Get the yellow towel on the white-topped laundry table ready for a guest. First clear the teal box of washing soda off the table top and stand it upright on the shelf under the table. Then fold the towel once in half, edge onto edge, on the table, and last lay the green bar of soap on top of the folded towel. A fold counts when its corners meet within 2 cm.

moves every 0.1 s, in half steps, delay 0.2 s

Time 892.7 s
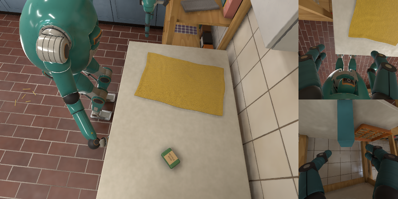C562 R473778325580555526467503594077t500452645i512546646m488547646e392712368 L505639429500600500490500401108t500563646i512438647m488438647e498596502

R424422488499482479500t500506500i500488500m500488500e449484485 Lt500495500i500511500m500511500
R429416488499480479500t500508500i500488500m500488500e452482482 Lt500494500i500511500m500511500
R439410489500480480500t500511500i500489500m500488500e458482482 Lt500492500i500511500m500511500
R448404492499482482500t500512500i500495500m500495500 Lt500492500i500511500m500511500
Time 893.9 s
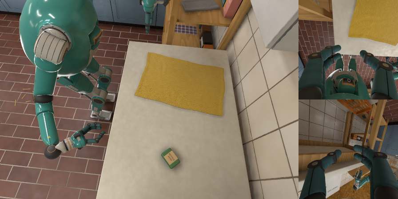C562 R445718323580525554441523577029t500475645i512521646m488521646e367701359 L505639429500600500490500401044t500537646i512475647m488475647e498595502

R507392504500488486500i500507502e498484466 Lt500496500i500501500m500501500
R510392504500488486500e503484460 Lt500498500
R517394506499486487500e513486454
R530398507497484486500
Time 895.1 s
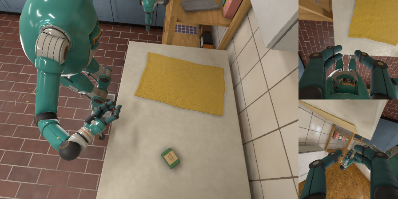C562 R477664331553517583422550539029t500476645i512523647m488523646e396688321 L505639429500600500490500401030t500524646i512477647m488477647e498596502

R610502524482476496500e618462475 L501508499500488500500
R607504527479478498500 L501518496500478500500
R596504532473484504500 L503522494499470499500
R576502535469492508500 L502524493499466499500
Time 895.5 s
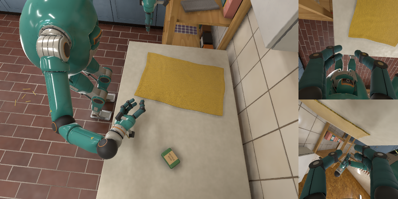C562 R498664336539526589419556519029t500476645i512523647m488523646e416682315 L505640428500600500494500400030t500524646i512477647m488477647e498596502

R543502533467500512500 L502524493497464500500
R514502528466508517500 L503524492497464500500
R491502525467516518500e489476483 L503526492499464499500
R480500525470518518500 L502526493499464499500
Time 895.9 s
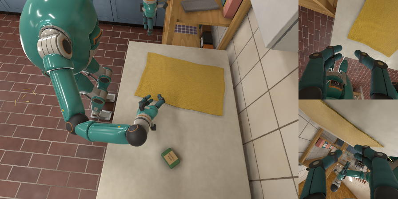C562 R514666343529547583415553500029t500476645i512523647m488523646e432671312 L505645427501600499518499402030t500524646i512477647m488477647e498597501

R476502524473518518500 L503524494499464499500
R476500524473518518500 L504524493499464499500
R477500525471518519500 L503526492499464499500
R477502525471516519500 L503526492500464500500
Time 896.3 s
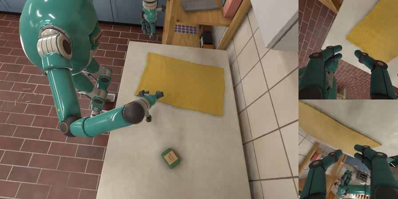C562 R511666348530568566409541499029t500476645i512523647m488523646e429665308 L506651425502600499545498411030t500524646i512477647m488477647e499598501

R477502525471516519500 L503526492500464500500
R477500525473518518500 L503526492499464499500e499496493
R477500525471518517500e524454496 L502526493499464499500e500498497
R478500527470516518500e530442496 L502524493497464500500
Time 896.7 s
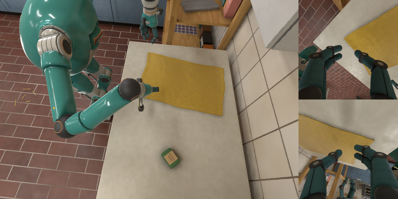C562 R505667353526585546404527504029t500476645i512523647m488523646e429655304 L507656423503600499568498426030t500524646i512477647m488477647e499600499

R478502527471516519500e531430498 L503526494497466500500
R478502524473516518500e534436503 L504526493499466499500
R478502524474516517500e546454513 L503526492499464499500
R480502522474516517500e549464516 L503526492499464499500
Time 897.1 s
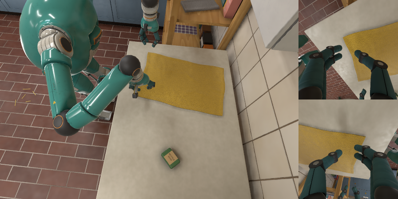C562 R500668358518596522402516512029t500476645i512523647m488523646e435642304 L507662422503600498585496448030t500524646i512477647m488477647e500600498

R484500518480514514500e546474519 L503520494499470499500
R489500514484510510500e534478515 L501514496499478499500
R491502508491504506500e520490509 L500510497500488500500
Re506496503
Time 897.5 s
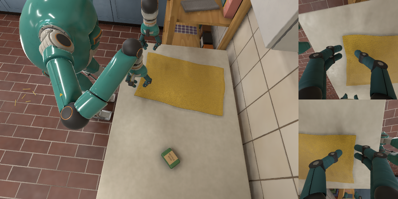C562 R495668362508600503403507522029t500476645i512523647m488523646e445634307 L508667420505600499596495471030t500524646i512477647m488477647e500601496

hold
hold
hold
hold
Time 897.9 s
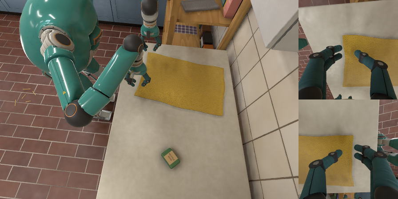C562 R494669363506600498403506523029t500476645i512523647m488523646e447632308 L508668420505600499597495476030t500524646i512477647m488477647e500602495

R501500501
hold
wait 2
R496518501e492492497 L497518500
R494536503500502500500e485488493 L494538500
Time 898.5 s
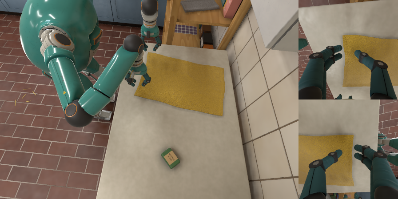C562 R494669363506600499403506523029t500476645i512523647m488523646e447633308 L508668420505600499597495476030t500524646i512477647m488477647e500602495

R491548503e486500494 L493548501500502500500
R491552503500502500500e490514496 L494552500
R496544501e492514497 L497546500
R500536500e494512497 L499538499
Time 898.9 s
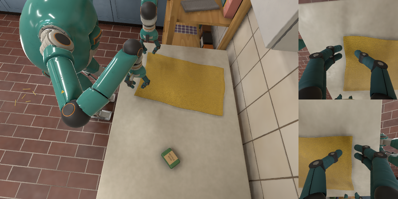C562 R493675364505600499403506524029t500476645i512523647m488523646e445632307 L507675420505600499597495476030t500524646i512477647m488477647e501605495

R500528500e496508499 L500526500
R500518500 L499520501
R500514500m500501501 L501520501
Ri500502501 Lt500499500i500498501m500498501
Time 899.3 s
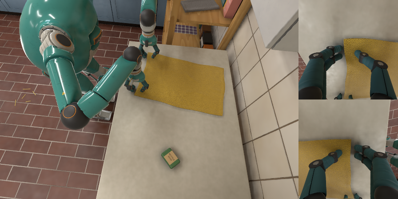C562 R492683364506600498403506525029t500476645i512522646m488522646e444634306 L507682420505600498597495475029t500525646i512478646m488478646e502609494

hold
Ri500504502m500503502 Li500497502
L501518501m500497502
R503508500m500504502 L501512501t500498500
R503506500i500505502 L501506501i500496502
Rm500504502 L501504501m500496502
